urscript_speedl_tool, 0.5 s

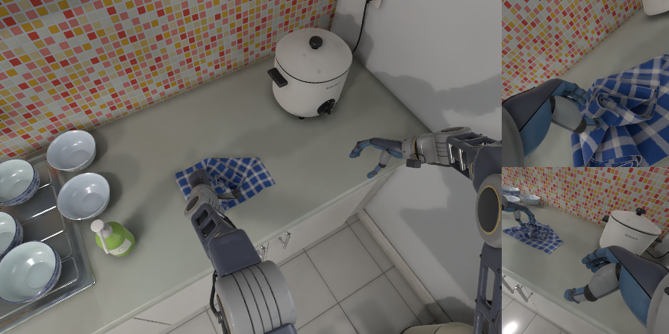R 298 743 415, -49 83 -27, -49 0 87, 57, tips 13 5 105, 18 74 105, 3 74 105, -10 75 102. L -130 861 415, 12 95 29, 48 20 -85, 40, tips 13 -13 104, 17 -65 105, 3 -66 105, -11 -66 102. Camera 1759, 0 88 48, 100 0 0

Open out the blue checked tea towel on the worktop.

speedl(in_tool([0.000, 0.000, 0.000, 0.00, 0.00, 0.00]), a=5) # right
rq_move(75) # right
set_thumb([0.000, 0.000, 0.000]) # right
set_index([0.000, 0.000, 0.000]) # right
set_middle([0.000, 0.000, 0.000]) # right
set_ring([0.000, 0.000, 0.000]) # right
speedl(in_tool([0.089, -0.005, -0.072, -0.08, -0.11, -0.02]), a=5) # left
rq_move(131) # left
set_thumb([0.000, 0.000, 0.000]) # left
set_index([0.000, 0.000, 0.000]) # left
set_middle([0.000, 0.000, 0.000]) # left
set_ring([0.000, 0.000, 0.000]) # left
